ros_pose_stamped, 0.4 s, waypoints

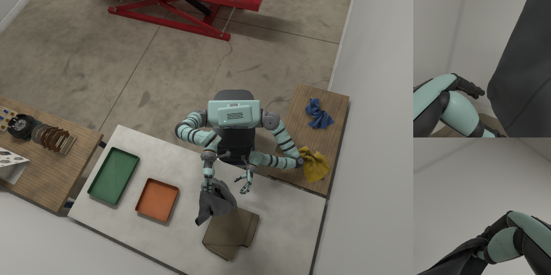R 639 -100 653, 84 -6 -53, 53 -4 85, 0, tips 12 34 105, 18 40 105, 3 40 105. L 549 32 193, 55 -76 -34, -82 -41 -40, 72, tips 13 4 104, 17 -79 107, 3 -83 105. Base. Camera 770 -8 1580, -35 -11 -93, -5 99 -10
right_pose: {position: {x: 0.6391, y: -0.0998, z: 0.6532}, orientation: {x: 0.642, y: 0.595, z: 0.329, w: 0.355}}
right_gripper: {position: 0.0000}
right_thumb: {thumb_x: 0.0118, thumb_y: 0.0338, thumb_z: 0.1046}
right_index: {index_x: 0.0182, index_y: 0.0402, index_z: 0.1049}
right_middle: {middle_x: 0.0032, middle_y: 0.0398, middle_z: 0.1047}
left_pose: {position: {x: 0.5488, y: 0.0321, z: 0.1930}, orientation: {x: 0.630, y: -0.522, z: 0.557, w: 0.142}}
left_gripper: {position: 0.0719}
left_thumb: {thumb_x: 0.0127, thumb_y: 0.0035, thumb_z: 0.1045}
left_index: {index_x: 0.0172, index_y: -0.0792, index_z: 0.1070}
left_middle: {middle_x: 0.0033, middle_y: -0.0827, middle_z: 0.1052}
base: {forward: 0.0000, left: 0.0000, turn_left: 0.000}

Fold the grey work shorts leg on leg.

right_pose: {position: {x: 0.6382, y: -0.0993, z: 0.6539}, orientation: {x: 0.642, y: 0.595, z: 0.330, w: 0.355}}
right_thumb: {thumb_x: 0.0173, thumb_y: 0.0692, thumb_z: 0.0837}
right_index: {index_x: 0.0143, index_y: 0.0172, index_z: 0.0905}
right_middle: {middle_x: 0.0044, middle_y: 0.0284, middle_z: 0.0979}
left_gripper: {position: 0.0722}
left_thumb: {thumb_x: 0.0128, thumb_y: 0.0038, thumb_z: 0.1045}
left_index: {index_x: 0.0173, index_y: -0.0827, index_z: 0.1051}
left_middle: {middle_x: 0.0034, middle_y: -0.0828, middle_z: 0.1052}
base: {forward: 0.0002, left: 0.0002, turn_left: 0.000}
